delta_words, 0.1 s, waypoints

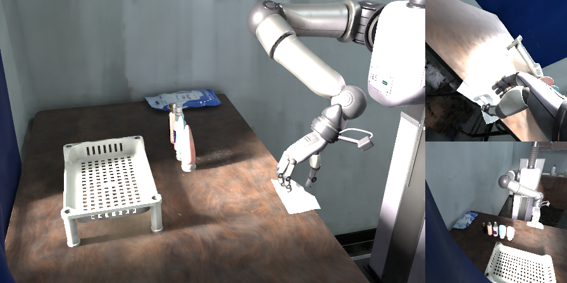R 187 521 797, -1 100 -1, -97 -2 -26, 34, tips 13 17 105, 18 64 106, 4 63 106, -10 61 102. Camera 1325, 0 46 89, 100 0 0

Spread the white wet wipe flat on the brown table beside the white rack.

R right 2 up 7 away 4 tipnear 1 tipleft 3 open 2t500499500i500499500m500499500r500502500
